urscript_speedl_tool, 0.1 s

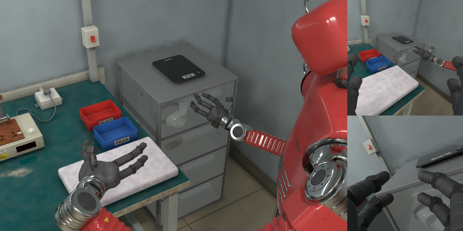R 123 951 1432, -66 -13 74, 66 37 65, 38, tips 18 -28 146, 18 26 146, -18 26 146, -18 -26 146. L -134 703 814, 21 15 97, 98 -11 -19, 126, tips 18 74 147, 18 -74 147, -18 -74 147, -18 74 147. Camera 1779, 1 59 81, 100 -2 0

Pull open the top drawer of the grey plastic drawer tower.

speedl(in_tool([-0.025, 0.069, -0.107, -0.10, 0.19, 0.71]), a=5) # right
rq_move(171) # right
set_thumb([0.000, 0.000, 0.000]) # right
set_index([0.000, 0.000, 0.000]) # right
set_middle([0.000, 0.000, 0.000]) # right
set_ring([0.000, 0.000, 0.000]) # right
speedl(in_tool([0.000, 0.000, 0.000, 0.00, 0.00, 0.00]), a=5) # left
rq_move(0) # left
set_thumb([0.000, 0.000, 0.000]) # left
set_index([0.000, 0.000, 0.000]) # left
set_middle([0.000, 0.000, 0.000]) # left
set_ring([0.000, 0.000, 0.000]) # left
